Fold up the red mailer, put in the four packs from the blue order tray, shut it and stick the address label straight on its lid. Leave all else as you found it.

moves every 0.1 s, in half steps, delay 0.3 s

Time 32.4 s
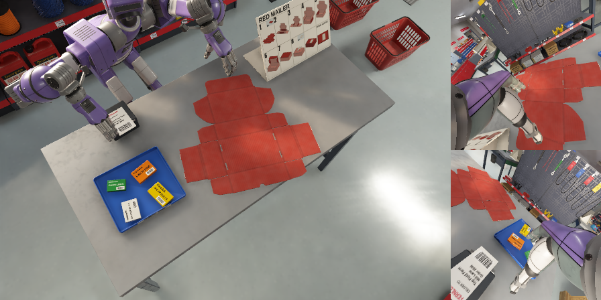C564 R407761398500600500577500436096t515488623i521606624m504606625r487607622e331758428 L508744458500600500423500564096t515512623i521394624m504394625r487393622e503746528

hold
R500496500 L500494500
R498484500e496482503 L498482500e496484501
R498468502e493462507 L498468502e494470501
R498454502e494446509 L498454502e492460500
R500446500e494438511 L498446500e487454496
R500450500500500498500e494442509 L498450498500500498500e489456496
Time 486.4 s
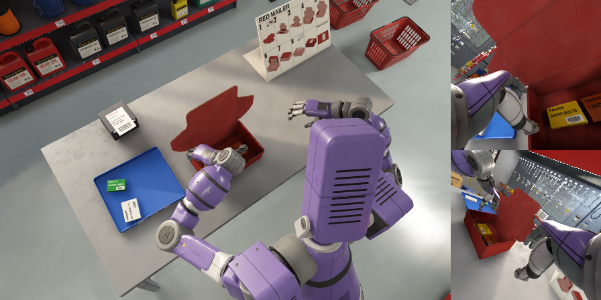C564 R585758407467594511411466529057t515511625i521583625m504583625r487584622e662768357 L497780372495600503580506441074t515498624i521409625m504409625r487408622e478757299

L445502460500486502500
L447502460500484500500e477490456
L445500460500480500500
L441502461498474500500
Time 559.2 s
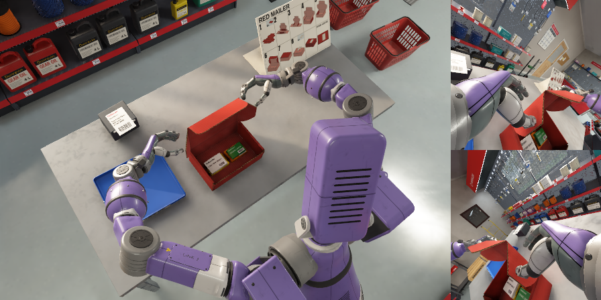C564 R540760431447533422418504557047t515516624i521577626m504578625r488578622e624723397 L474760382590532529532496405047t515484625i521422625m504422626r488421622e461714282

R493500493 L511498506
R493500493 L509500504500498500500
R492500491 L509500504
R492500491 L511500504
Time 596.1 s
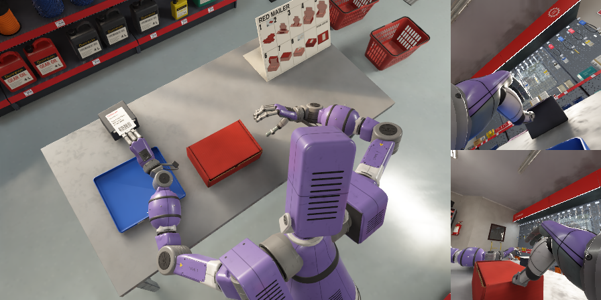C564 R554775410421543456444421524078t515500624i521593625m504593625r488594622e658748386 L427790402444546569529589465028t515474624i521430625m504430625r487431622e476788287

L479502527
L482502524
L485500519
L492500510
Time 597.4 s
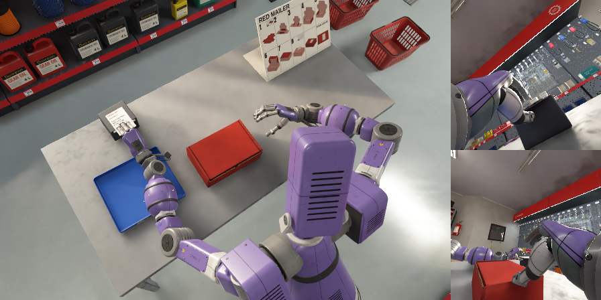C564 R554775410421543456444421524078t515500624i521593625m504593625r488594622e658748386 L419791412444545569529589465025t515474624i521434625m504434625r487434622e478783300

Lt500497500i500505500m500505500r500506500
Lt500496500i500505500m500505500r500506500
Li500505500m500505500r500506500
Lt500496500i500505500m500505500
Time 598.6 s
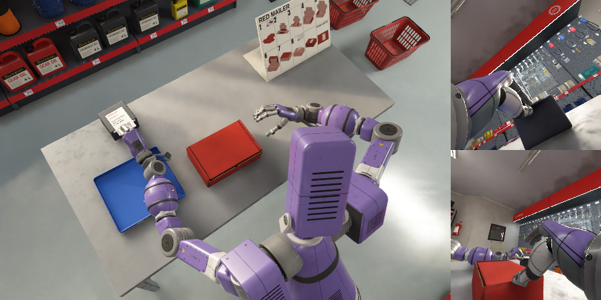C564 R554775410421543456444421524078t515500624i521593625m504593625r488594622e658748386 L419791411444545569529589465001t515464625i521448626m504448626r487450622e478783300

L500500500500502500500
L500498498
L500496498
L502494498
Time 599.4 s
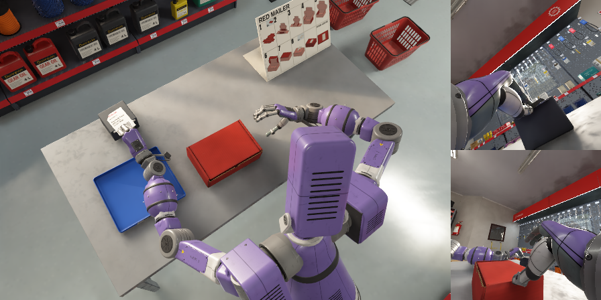C564 R554775410421543456444421524078t515500624i521593625m504593625r488594622e658748386 L419789411444545570528589465000t516463624i521449626m504449625r487452622e478783299

L502494498
L499494496
L500496498
Lt499490496m500501500
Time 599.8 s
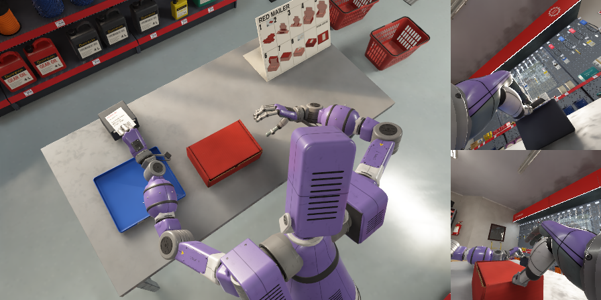C564 R554775410421543456444421524078t515500624i521593625m504593625r488594622e658748386 L420788411444545570528589465000t516462624i521449626m504449625r487452622e477783298

L500500500
hold
hold
L500496500
L500490498
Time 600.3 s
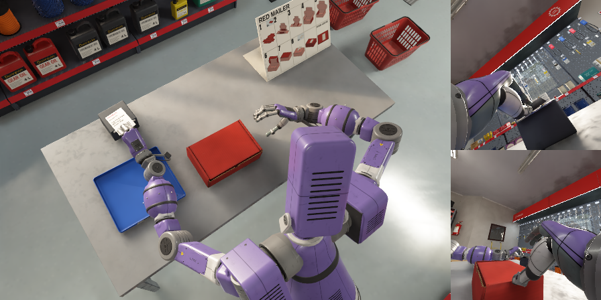C564 R554775410421543456444421524078t515500624i521593625m504593625r488594622e658748386 L420787410444545570528589465000t515462624i521449626m504450625r487452622e477783297

L498484498
L498480498
L500478500
L502478500
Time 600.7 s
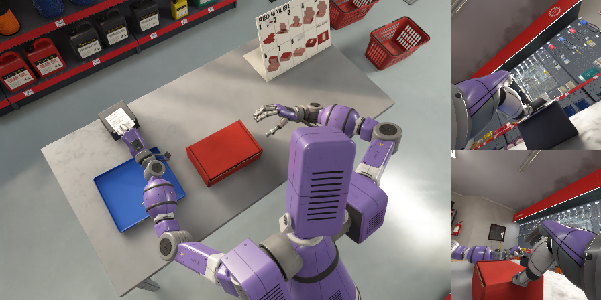C564 R554775410421543456444421524078t515500624i521593625m504593625r488594622e658748386 L420786410444545569528589465000t515462624i521449626m504450625r487453622e477783297

L502478500
L500478498
L499476496
L501476496
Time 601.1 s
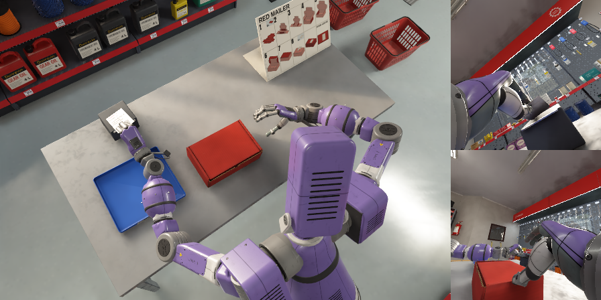C564 R554775410421543456444421524078t515500624i521593625m504593625r488594622e658748386 L420782410444545569528589465000t515461624i521449626m504450625r487453622e475782296

L503478495
L505480497
L509480496
L511478496
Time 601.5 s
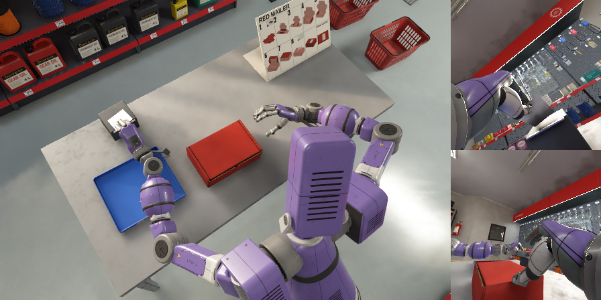C564 R554775410421543456444421524078t515500624i521593625m504593625r488594622e658748386 L420777409444545569528589465000t515461624i521449626m504450625r487453622e474780295

L511478496
L509482496i500507497
L507488496
L506490499
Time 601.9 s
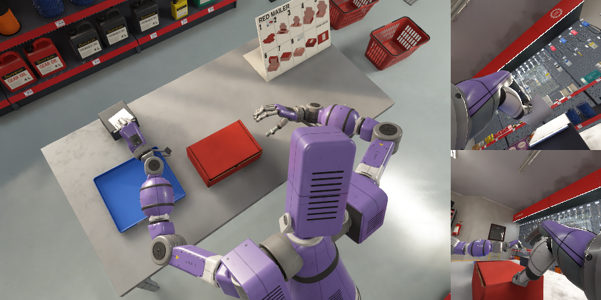C564 R554775410421543456444421524078t515500624i521593625m504593625r488594622e658748386 L422772408444545569528589465000t515461624i521449626m504450625r487453622e472779293

L502494500
hold
hold
hold
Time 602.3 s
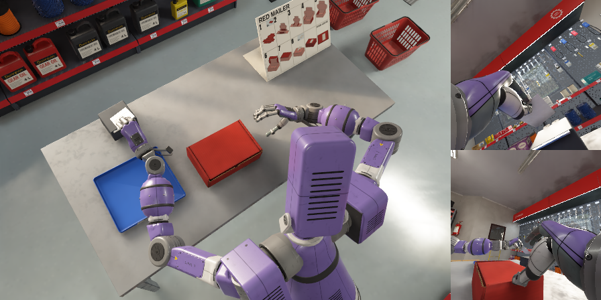C564 R554775410421543456444421524078t515500624i521593625m504593625r488594622e658748386 L423770408444545569528589465000t515461623i521449625m504450625r487453622e471778292

R500502500 L500498500
Re498498500 L500490500e498486500
R500502500e494492501 L500478500e498474500
R500502500e490484502 L500468500e500466500
Re488480502 L502466502t500492498e504462501
Re486478503 L502462502500500502500e506456501
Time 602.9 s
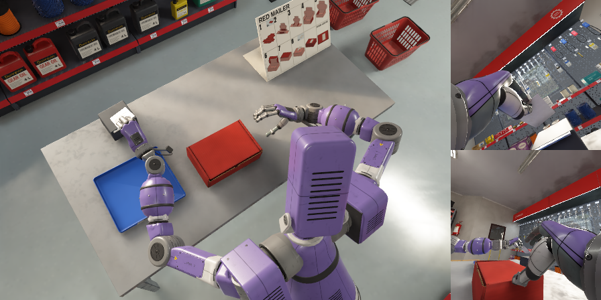C564 R554775410421543456444421524078t515500624i521593625m504593625r488594622e658748386 L423769408444545569528589465000t515461623i521449625m504450625r487453622e470777292

R500504500e484476501 L500460500e508454500
Re484476501 L500462498e513454502
Re484478499 L500464500e513454502
R500502500e485480499 L500472500e513460504
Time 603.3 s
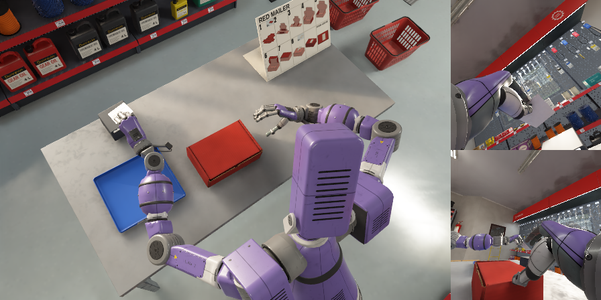C564 R554775410421543456444421524078t515500624i521593625m504593625r488594622e656744386 L424760408444544570528590465000t515461624i522449625m504450625r487453622e471768292

R500500500e487484498 L500480500e513468504
R500496500 L500488500500500498500
Re496492499 L500502500498500498500e509492502
L500506500
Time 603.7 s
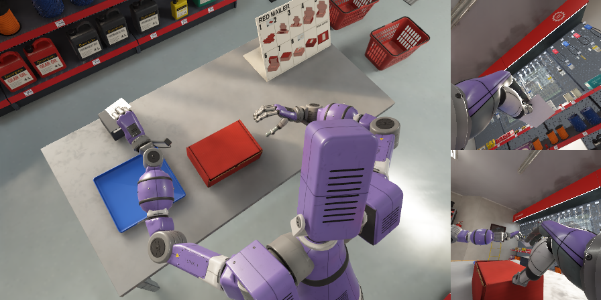C564 R554775410421542456444421524078t515500624i521593625m504593625r488594622e652740386 L423753408444544570528590465000t515461624i522449626m504450625r487453622e473759292

R500496500
hold
hold
hold
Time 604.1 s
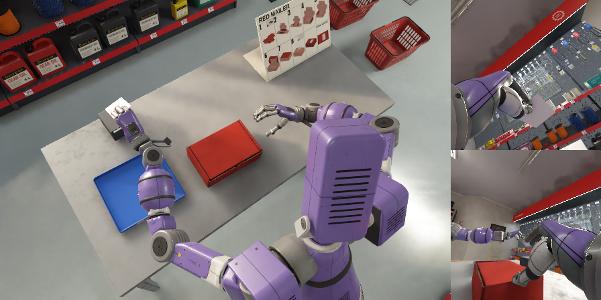C564 R554774410421543456444421524078t515500624i521593625m504593625r488594622e651738386 L423751408444545569528589465000t515461624i522449626m504450625r487453622e475756293

L509500496
L522500489
L537502482500502500500
L547502478500502502500
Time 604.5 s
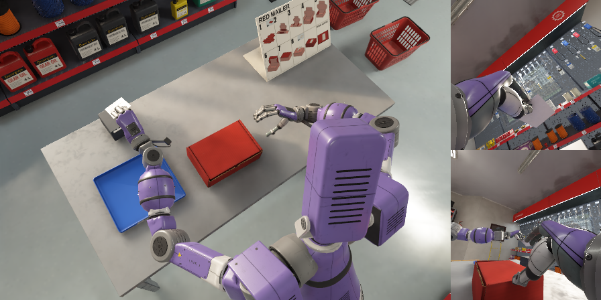C564 R554775410421543456444421524078t515500624i521593625m504593625r488594622e651738386 L423752408444545569528589464000t515461624i522449626m504450625r487453622e475756293

L550502476498502502500
L553502477498502502500
L555502477
L553500479500502502500
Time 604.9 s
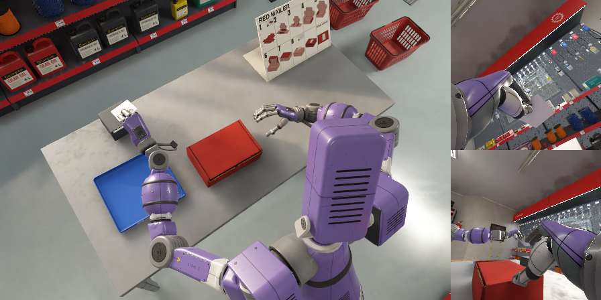C564 R554775410421543456444421524078t515500624i521593625m504593625r488594622e651738386 L431752404444545570527589464000t515461624i522449626m504450625r487453622e474759288

L555502479500504502500
L555504481
L555508481498502502500
L553506481498502502500
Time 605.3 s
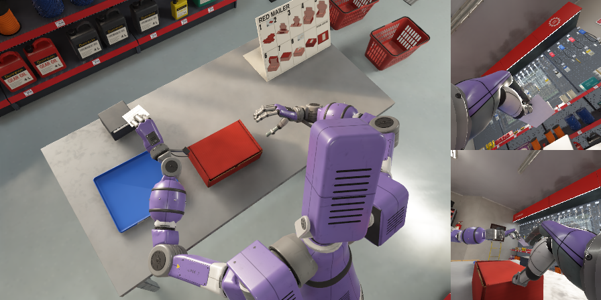C564 R554775410421543456444421524078t515500624i521593625m504593625r488594622e651738386 L442753400444545570526589463000t515461624i522449626m504450625r487453622e474761282

L553506481
L555506481500502502500
L554506483500504502500
L552506486t501491497i499508497
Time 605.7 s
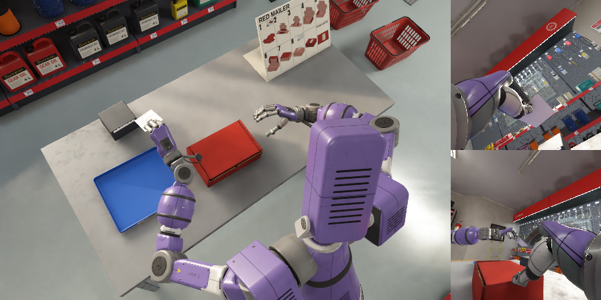C564 R554775410421543456444421524078t515500624i521593625m504593625r488594622e651738386 L454754396445544571524590462000t515461624i522449626m504450625r487453622e475764278

L553506487498502502500
L555510487498502502500
L557508489
L557508489500502502500
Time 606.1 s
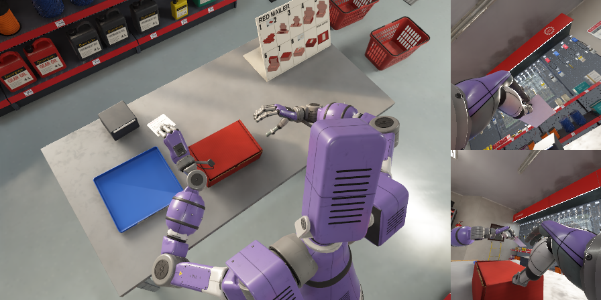C564 R554775410421543456444421524078t515500624i521593625m504593625r488594622e651738386 L465755392446544572522590462000t516461624i522449626m504450625r487453622e477767275

L555508491498504502500
L555508491
L557508491500502502500
L557506491500502502500
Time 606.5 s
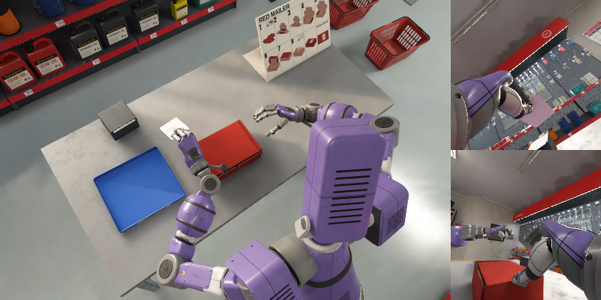C564 R554775410421543456444421524078t515500624i521593625m504593625r488594622e651738386 L477757389446543572520590461000t516461624i522449626m504450625r487453622e480771275

L558508493498502502500
L556508493498502502500
L554510495500504502500
L556512495
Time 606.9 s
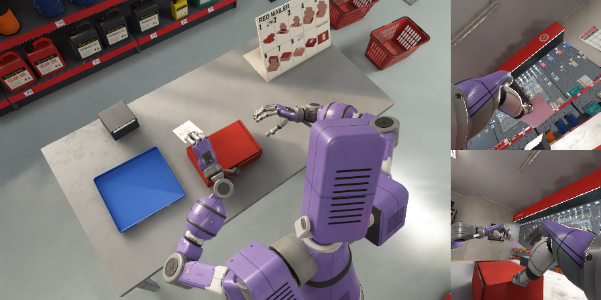C564 R554775410421543456444421524078t515500624i521593625m504593625r488594622e651738386 L489759388447543573518590460000t516461624i522449626m504450625r487453622e484775276

L556516495498502502500
L556516497498502502500e525514513
L555516497498502502500
L555516499500504502500
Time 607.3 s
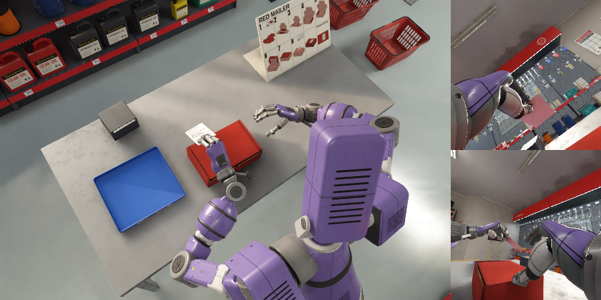C564 R554775410421543456444421524078t515500624i521593625m504593625r488594622e651738386 L501761386448542574516590460000t516461624i522449626m504450625r487453622e490779278

L551520500
L551526502
L550532504498502502500
L545534503
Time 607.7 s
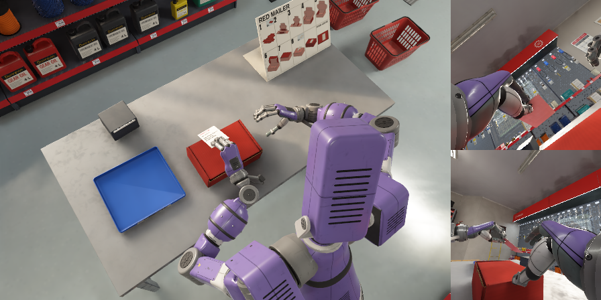C564 R554775410421543456444421524078t515500624i521593625m504593625r488594622e651738386 L513764386449542575514590459000t516461624i522449626m504450625r487453622e495782281

L535530503
L525522501500502500500
L513512502
hold
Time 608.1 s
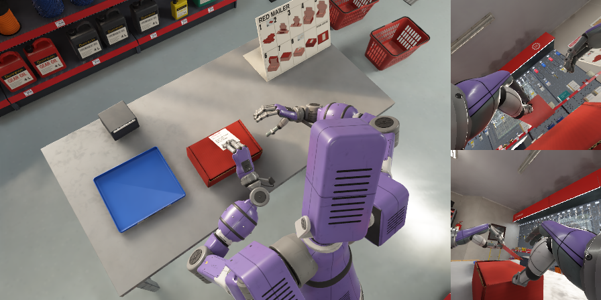C564 R554775410421543456444421524078t515500624i521593625m504593625r488594622e651738386 L523770387449542575512590458000t516461624i522449626m504450625r487453622e502786283

hold
hold
hold
hold
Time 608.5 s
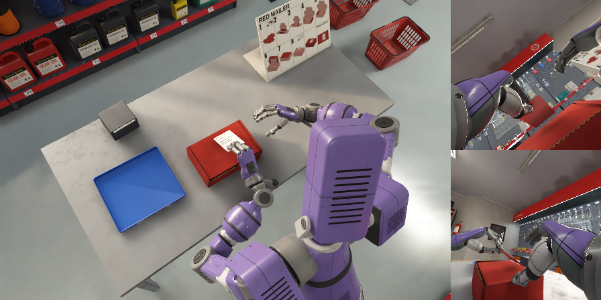C564 R554775410421543456444421524078t515500624i521593625m504593625r488594622e651738386 L527773387450542576512590458000t516461624i522449626m504450625r487453622e505787283

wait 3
L498502500
L498506502t499491497
L500508502
L502510502
L500512500
L500512500
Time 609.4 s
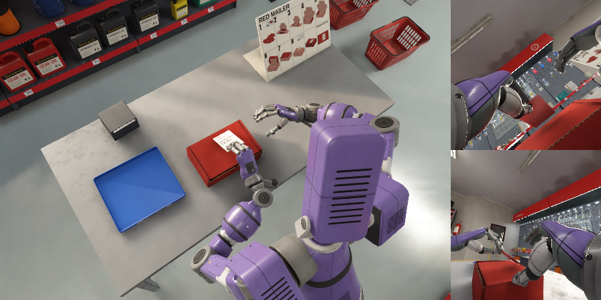C564 R554775410421543456444421524078t515500624i521593625m504593625r488594622e651738386 L526774387450542576512590458000t516461624i522449626m504450625r487453622e505787283

L500512500
L502510500
L504510497
L503510495
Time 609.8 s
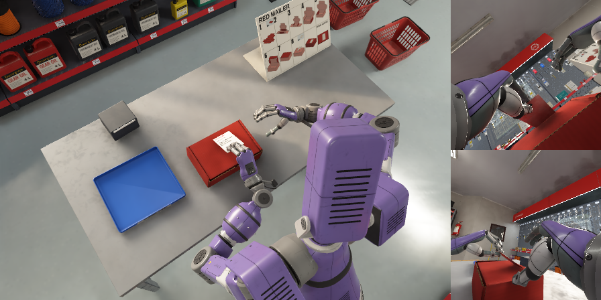C564 R554775410421543456444421524078t515500624i521593625m504593625r488594622e651738386 L526776387450542576512590458000t516461624i522449626m504450625r487453622e505787282

L503510495
L503510495
L503512495e496500499
L503512495
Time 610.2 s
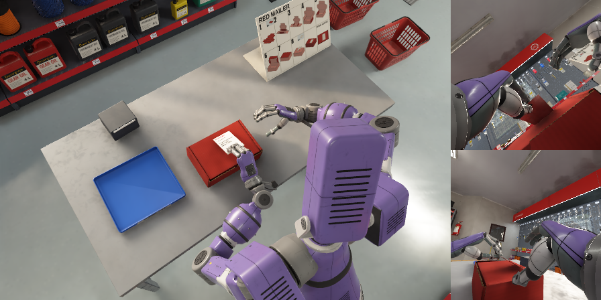C564 R554775410421543456444421524078t515500624i521593625m504593625r488594622e651738386 L527778387450542576512590458000t516461624i522449626m504450625r487453622e506788282

L502510498
L502510500
L502510500
L502512498
